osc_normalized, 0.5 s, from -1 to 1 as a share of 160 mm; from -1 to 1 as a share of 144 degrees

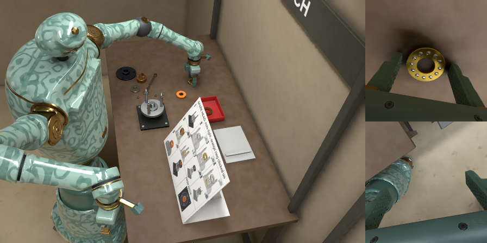R 330 -465 320, 1 0 -100, 0 -100 0, 110. L 467 544 14, 0 -1 -100, 33 -94 1, 69. Base. Camera 545 -916 1290, -5 67 -74, 99 13 5

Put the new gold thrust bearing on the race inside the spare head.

[0.000, 0.000, 0.000, 0.000, 0.000, 0.000, -1.00, -0.002, -0.001, 0.003, 0.000, 0.000, 0.000, 0.22, 0.000, 0.000, 0.000]
